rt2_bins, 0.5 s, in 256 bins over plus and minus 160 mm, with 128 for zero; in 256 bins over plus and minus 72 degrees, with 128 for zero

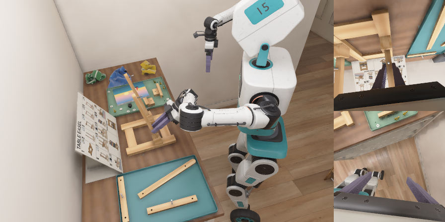R 322 -302 230, 0 0 -100, 0 -100 0, 128. L 556 200 139, 69 40 -60, -50 87 0, 21. Base. Camera 225 964 1042, 22 -69 -69, -97 -23 -9

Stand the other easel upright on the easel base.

0 128 128 128 128 128 128 0 127 127 121 128 129 128 255 128 128 128
